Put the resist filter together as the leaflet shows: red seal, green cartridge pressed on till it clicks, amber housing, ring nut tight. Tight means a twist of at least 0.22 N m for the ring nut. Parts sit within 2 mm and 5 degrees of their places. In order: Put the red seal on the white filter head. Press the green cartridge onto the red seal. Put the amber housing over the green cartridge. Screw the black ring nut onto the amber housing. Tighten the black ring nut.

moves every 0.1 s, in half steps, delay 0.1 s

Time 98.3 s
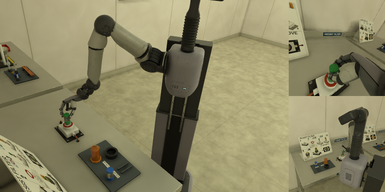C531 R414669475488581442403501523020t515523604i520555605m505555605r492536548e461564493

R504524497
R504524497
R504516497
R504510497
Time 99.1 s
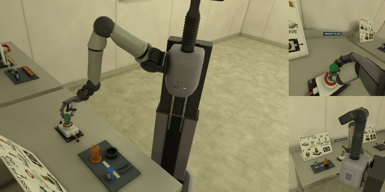C531 R414671475488581442403501523020t515523604i520555605m504555605r492537547e460565493

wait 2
Rt502522492i499489497m500489496
Rt501508498i500496499m500496499
Rt500499500i500501500m500501500
Rt500498500i500502500m500502500
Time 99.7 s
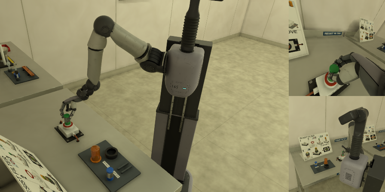C531 R414670474488581443403502523021t514522604i520555605m504556605r492537547e460565493

Rt500497500i500503500m500503500
Rt501497500i500504500m500504500
R502498500t500489500i500511500m501512500r500498503
Rm501510500r500499504
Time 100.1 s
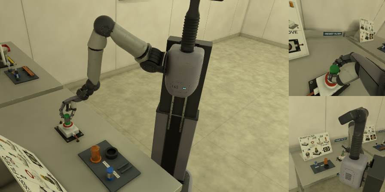C531 R414670474488581443403502523028t514519604i520559605m504559605r492537547e461564493

Rt499493500i500507500r500499504
Rt499498500r500499504
Rm501500500r500499504
Rr500499503
